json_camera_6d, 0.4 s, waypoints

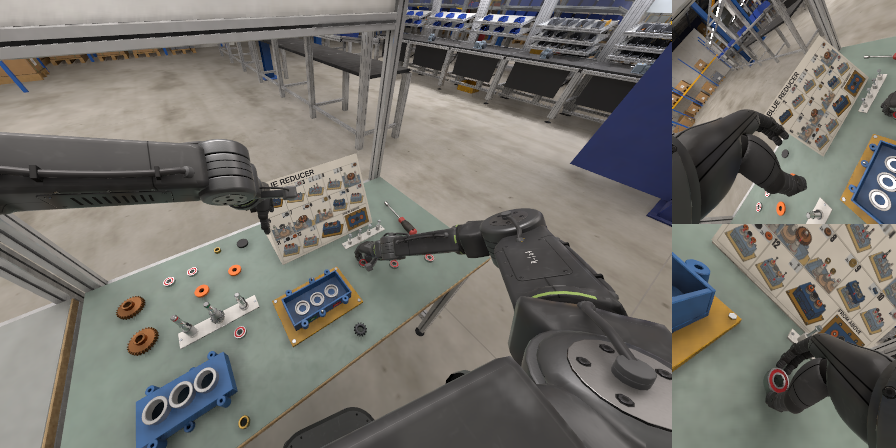R 102 140 826, 0 70 71, -54 -60 59, 32, tips 13 17 105, 20 61 105, 5 61 105, -8 34 56, -18 33 50. L -149 -12 487, 0 70 72, 17 71 -69, 53, tips 13 -7 105, 20 -72 106, 5 -72 105, -8 -34 55, -18 -33 50. Base. Head -20 45. Camera 1563, 0 -70 -71
{"right": {"position": [0.102, 0.140, 0.826], "rotation": [-0.844, 0.382, -0.376, -0.536, -0.602, 0.592], "gripper": 0.032, "thumb": [0.013, 0.017, 0.105], "index": [0.020, 0.061, 0.105], "middle": [0.005, 0.061, 0.105], "ring": [-0.008, 0.034, 0.056], "little": [-0.018, 0.033, 0.050]}, "left": {"position": [-0.149, -0.012, 0.487], "rotation": [0.985, -0.119, 0.122, 0.171, 0.708, -0.685], "gripper": 0.053, "thumb": [0.013, -0.007, 0.105], "index": [0.020, -0.072, 0.106], "middle": [0.005, -0.072, 0.105], "ring": [-0.008, -0.034, 0.055], "little": [-0.018, -0.033, 0.050]}, "base": [0.000, 0.000, 0.000], "head": [-0.352, 0.793]}

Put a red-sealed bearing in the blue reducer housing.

{"right": {"position": [0.102, 0.139, 0.827], "rotation": [-0.849, 0.376, -0.371, -0.528, -0.604, 0.597], "gripper": 0.014, "thumb": [0.014, 0.030, 0.103], "index": [0.020, 0.054, 0.104], "middle": [0.005, 0.053, 0.103], "ring": [-0.008, 0.034, 0.052], "little": [-0.017, 0.033, 0.046]}, "left": {"position": [-0.199, 0.088, 0.531], "rotation": [0.999, 0.039, -0.036, -0.053, 0.713, -0.699], "gripper": 0.048, "thumb": [0.013, -0.010, 0.105], "index": [0.020, -0.070, 0.106], "middle": [0.005, -0.071, 0.105], "ring": [-0.008, -0.034, 0.056], "little": [-0.018, -0.033, 0.051]}, "base": [0.000, 0.000, 0.000], "head": [-0.352, 0.793]}
